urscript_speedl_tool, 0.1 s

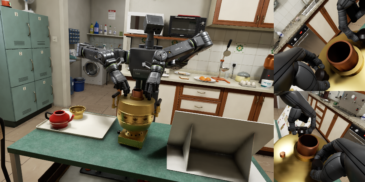R -36 253 831, 33 93 18, 47 0 -88, 20, tips 12 23 104, 20 55 105, 4 56 104, -8 36 47, -18 35 42. L 82 254 801, 0 100 2, 30 -2 95, 27, tips 13 -18 105, 20 -57 105, 5 -59 106, -8 -35 48, -18 -34 43. Base. Camera 532, 2 29 96, 100 -8 0

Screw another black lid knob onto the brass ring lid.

speedl(in_tool([0.000, 0.000, 0.000, 0.00, 0.00, 0.00]), a=5) # right
rq_move(239) # right
set_thumb([0.000, 0.000, 0.000]) # right
set_index([0.000, 0.000, 0.000]) # right
set_middle([0.000, 0.000, 0.000]) # right
set_ring([0.000, 0.000, 0.000]) # right
set_little([0.000, 0.000, 0.000]) # right
speedl(in_tool([-0.005, 0.002, 0.008, -0.01, 0.06, -2.06]), a=5) # left
rq_move(140) # left
set_thumb([0.000, 0.000, 0.000]) # left
set_index([0.000, 0.000, 0.000]) # left
set_middle([0.000, 0.000, 0.000]) # left
set_ring([0.000, 0.010, 0.030]) # left
set_little([0.000, 0.000, 0.020]) # left
set_base([0.000, 0.000, 0.00])
